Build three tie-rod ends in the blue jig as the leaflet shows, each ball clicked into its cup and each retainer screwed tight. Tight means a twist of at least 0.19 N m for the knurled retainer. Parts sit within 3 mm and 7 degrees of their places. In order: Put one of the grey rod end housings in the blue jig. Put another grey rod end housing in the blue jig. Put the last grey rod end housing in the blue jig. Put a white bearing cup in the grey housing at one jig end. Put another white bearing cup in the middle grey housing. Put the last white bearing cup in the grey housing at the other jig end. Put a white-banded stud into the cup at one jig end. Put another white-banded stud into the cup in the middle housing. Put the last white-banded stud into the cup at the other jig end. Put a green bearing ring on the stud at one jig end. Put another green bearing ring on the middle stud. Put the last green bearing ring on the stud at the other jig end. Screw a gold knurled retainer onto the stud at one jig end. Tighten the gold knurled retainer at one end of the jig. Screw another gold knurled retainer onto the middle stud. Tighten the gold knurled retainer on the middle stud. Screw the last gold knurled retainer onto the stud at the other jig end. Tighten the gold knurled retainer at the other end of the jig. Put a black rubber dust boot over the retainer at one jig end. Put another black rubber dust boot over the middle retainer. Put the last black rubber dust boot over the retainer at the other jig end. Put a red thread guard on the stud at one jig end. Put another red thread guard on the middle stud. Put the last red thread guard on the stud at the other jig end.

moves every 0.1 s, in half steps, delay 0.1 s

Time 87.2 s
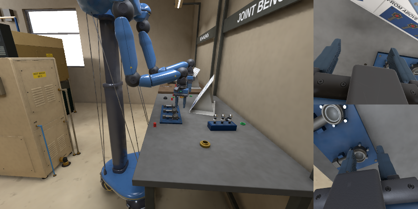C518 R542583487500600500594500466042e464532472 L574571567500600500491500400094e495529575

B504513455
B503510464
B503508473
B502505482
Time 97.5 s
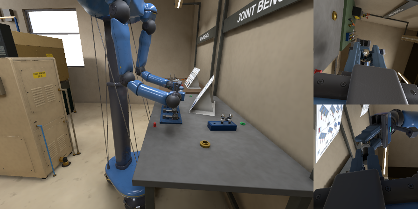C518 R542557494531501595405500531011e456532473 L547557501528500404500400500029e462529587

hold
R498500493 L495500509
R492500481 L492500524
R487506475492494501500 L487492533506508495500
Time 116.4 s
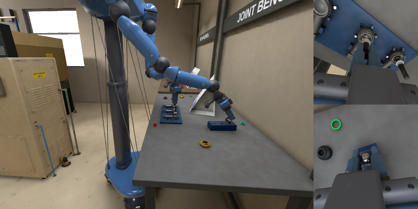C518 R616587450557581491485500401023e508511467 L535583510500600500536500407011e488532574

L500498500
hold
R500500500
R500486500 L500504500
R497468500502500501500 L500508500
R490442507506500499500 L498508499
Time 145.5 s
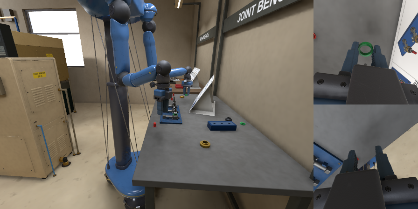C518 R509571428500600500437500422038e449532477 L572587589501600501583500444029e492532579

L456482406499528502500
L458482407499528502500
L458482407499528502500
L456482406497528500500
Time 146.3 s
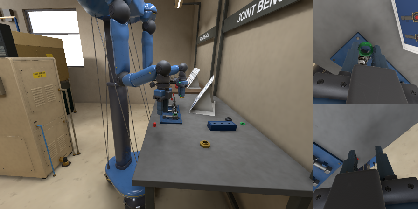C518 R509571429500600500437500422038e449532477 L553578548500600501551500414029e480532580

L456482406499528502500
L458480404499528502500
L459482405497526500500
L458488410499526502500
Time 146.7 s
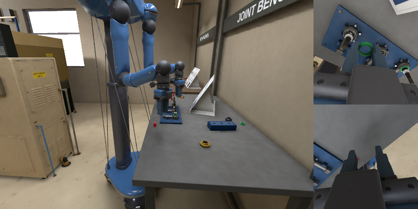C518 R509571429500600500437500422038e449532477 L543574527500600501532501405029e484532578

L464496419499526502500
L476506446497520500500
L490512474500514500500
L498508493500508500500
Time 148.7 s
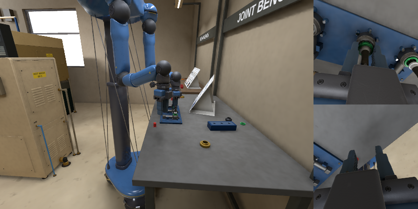C518 R509571429500600500437500422038e449532477 L536592510500600500511500401029e487532574

L500506500
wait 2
L500500500500500500514
L500500500500500500513
hold
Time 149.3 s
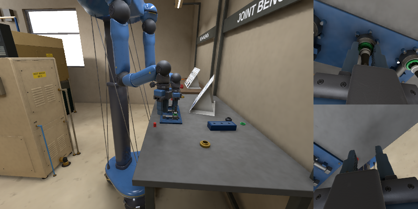C518 R509571429500600500437500422038e449532477 L536594510500600500511500401029e487532574

hold
hold
hold
L500490500
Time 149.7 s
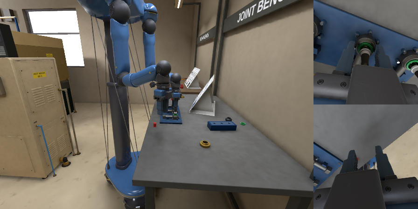C518 R509571429500600500437500422038e449532477 L536594510500600500511500401042e487532574

L500476500
L497454500
L493428502
L481416505500504500500
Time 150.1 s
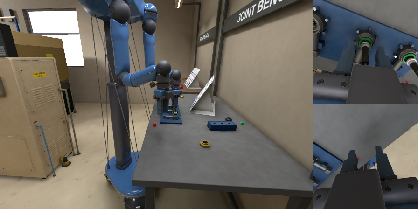C518 R509571429500600500437500422038e449532477 L535586510500600500511500401042e487532574

L460422512500510500500
L451444515502512501500
L456470511502510501500
L471490508500508500500
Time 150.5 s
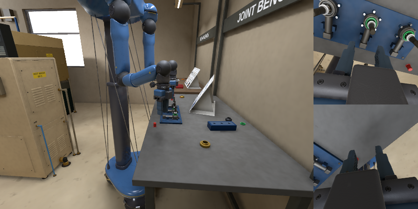C518 R509571429500600500437500422038e449532477 L527572513500600500504500400042e485532577

L489498504
hold
L500500500
hold
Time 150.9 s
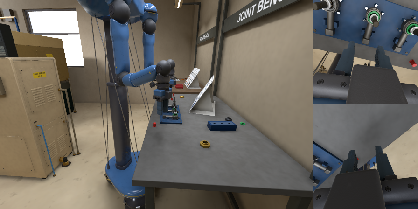C518 R509571429500600500437500422038e449532477 L525571513501600500502500400042e484532580

B501496496
B505485486
B510470474
B514458465
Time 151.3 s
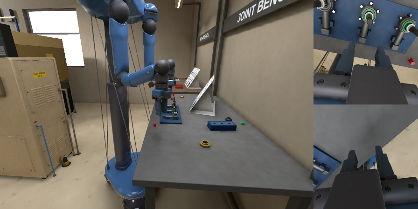C518 R506570424500600499435499424038e448532474 L524571508500600499499499400042e484532576

B515452460
B514453460
B512460467
B508475478
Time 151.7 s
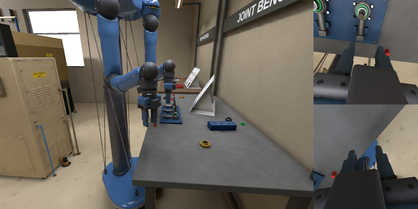C518 R492572393500600501426500432038e440532454 L519571475500600500487501401042e488532551

B503490490
B505491490
B512479479
B519466467
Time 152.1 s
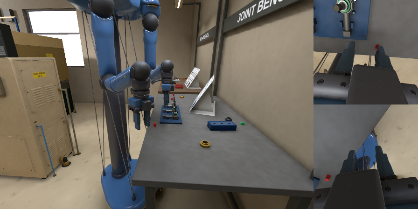C518 R485570387500600499423499436038e436532445 L517571468501600499482499402042e489532540

B523457460
B524455458
L495500484503500500500 B521460463
B515472474
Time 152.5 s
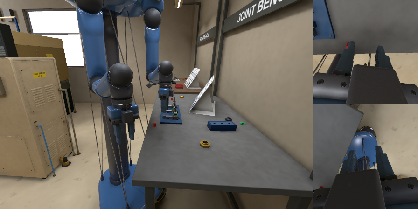C518 R471572359500600501416500445038e429532428 L512571434500600501471501404042e493532516

B507487487
B504494491
B510488484
B520475473
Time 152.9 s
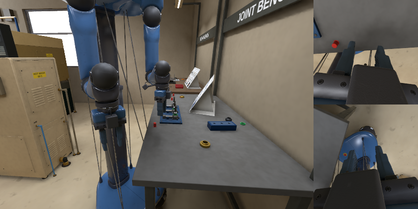C518 R464570353500600500414500450038e425532419 L508571427500600500466500406042e493532503

B527465464
B530460460
L495502481 B528461461
B523469468
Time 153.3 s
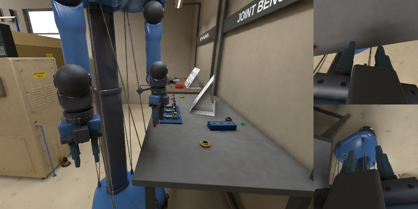C518 R450572330500600501409500459038e419532404 L502571398500600500456500410042e496532481

B514481479
hold
hold
hold
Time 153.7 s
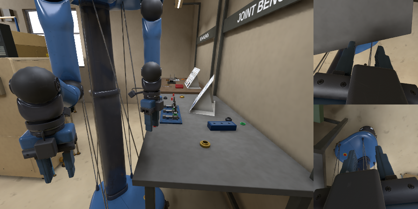C518 R441571322500600500407500464038e413532394 L497571388500600500451501413042e495532465

hold
hold
hold
hold
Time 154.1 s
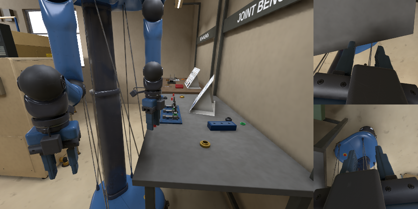C518 R442571323500600500407500464038e414532395 L498571388500600500451500413042e495532466

hold
hold
hold
L515502507500496500504
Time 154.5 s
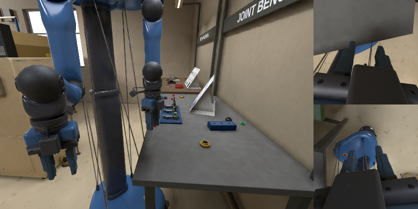C518 R442571323500600500407500464038e413532395 L498571389500600500451500413042e495532466

L533506513498492499500
L558510527497486498500
L581512539496482495500
L593512549495478494500
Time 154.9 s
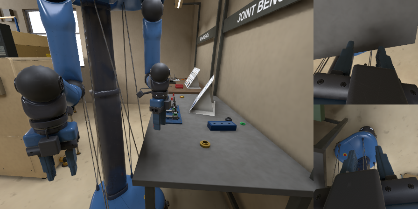C518 R442571322500600500407500464038e414532395 L507573393501600498459499409046e495532470

L598514553495478494500
L598514550496478492500
L596514549497478490500
L596514549497478490500
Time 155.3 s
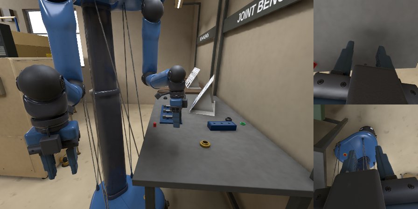C518 R442571323500600500407500464038e414532395 L529576405506600495474497403046e490531477

L597514547497478490500
L599514549499480492500
L599514551499480492500
L601514553500478490500
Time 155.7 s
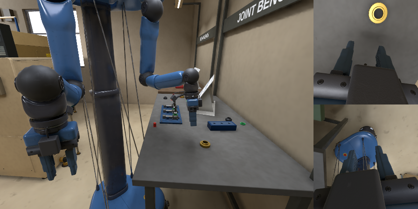C518 R442571323500600500407500464038e413532395 L550579415512599495490496401046e486531474

L599514551500480490500
L599514549500480490500
L598514550502480491500
L599512551502480491500
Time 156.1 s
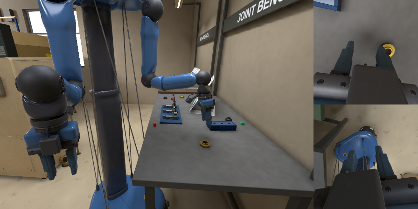C518 R442571323500600500407500464038e414532395 L571583427518598497505496400046e489532468

L599512551503480490500
L599514551503480490500
L598514553503480492500
L598512553503480492500
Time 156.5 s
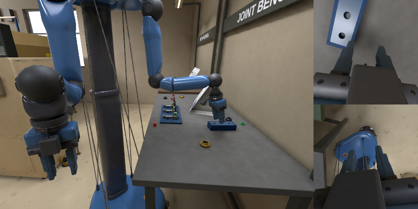C518 R442571323500600500407500464038e414532395 L593586438524597502520496402046e501532462

L599512551505482491500
L599512551505482491500
L599512551505482491500
L598512553505482494500
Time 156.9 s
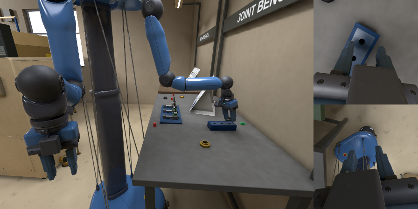C518 R442571323500600500407500464038e414532395 L614589450529595508534498406046e516529460

L597510552505482494500
L595510550505482494500
L589510548505484494500
L569506535504488495500
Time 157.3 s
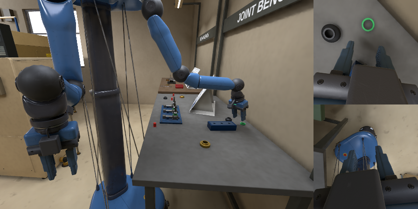C518 R442571323500600500407500464038e414532395 L635592462531594515546499411046e536522460

L544502521502492497500
L521500509502496497500
L506498502
hold
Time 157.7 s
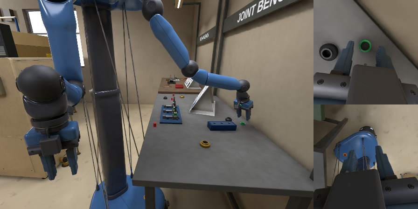C518 R442571323500600500407500464038e414532395 L643593466532593519551500414046e548515460

L500498500
hold
L504510501
L506520502
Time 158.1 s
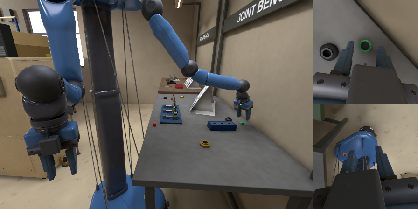C518 R442571323500600500407500464038e414532395 L643593466532593519551500414046e548515460

L508530503
L508538503
L508532503
L503520502500500500460
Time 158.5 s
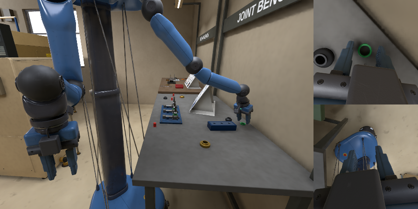C518 R442571323500600500407500464038e414532395 L645601467532593519551500414046e554511460

L502510501500500500460
L500504500500500500460
hold
hold
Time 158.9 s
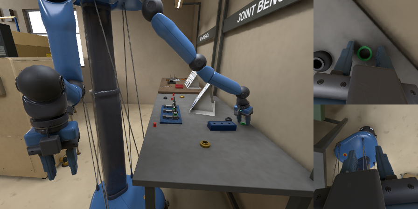C518 R442571323500600500407500464038e414532395 L645603467532593519551500414038e558507460

L500500500500500500469
hold
hold
hold
L498484499
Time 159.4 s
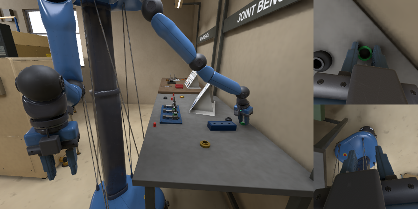C518 R442571323500600500407500464038e414532395 L645603467532593519551500414029e559506460

L497466500
L489448504500498500500
L481436508500494500500
L466432512500490500500
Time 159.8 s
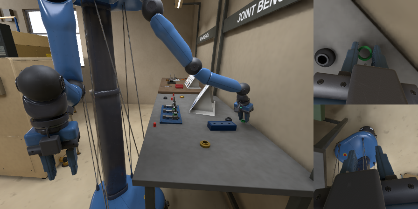C518 R442571323500600500407500464038e414532395 L645596467532593519551500414029e551513461

L444432520500484500500
L425434528502478501500
L418436531502476501500
L416438531502474501500
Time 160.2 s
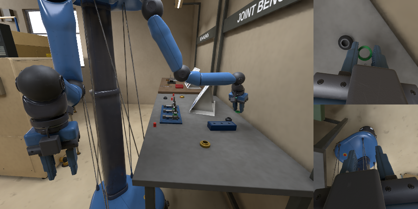C518 R442571323500600500407500464038e414532395 L633581471530593523560500420029e535523462

L414438532502474501500
L416438531502474501500
L416440531499474502500
L416440531500474503500
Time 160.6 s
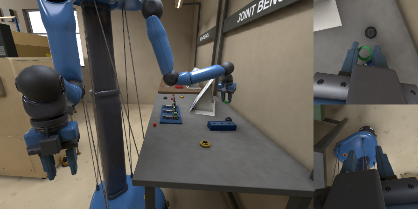C518 R442571323500600500407500464038e414532395 L614567478525593528574500433029e521528463

L416440531502474501500
L416442534502474501500
L413450541502474501500
L412466548502472501500
